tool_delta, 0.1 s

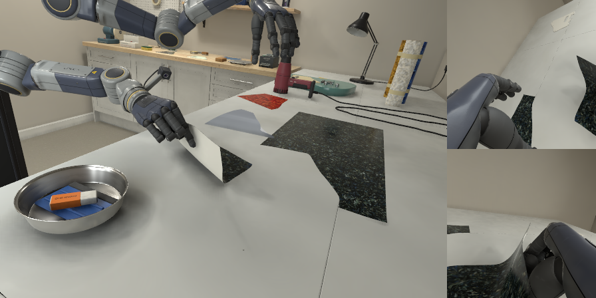R -49 223 511, 68 70 -23, 31 -55 -78, 0, tips 21 44 80, 17 47 124, 6 44 75, -10 40 66, -22 39 60. L 102 51 647, 8 97 -25, -30 26 92, 96, tips 15 12 123, 21 -106 124, 4 -106 125, -13 -107 122, -28 -104 102. Camera 282, 4 41 91, 100 -9 0

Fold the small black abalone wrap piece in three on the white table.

R507502501501500494500t500500499i499500500m500500500r500500500l500500501 L500500500
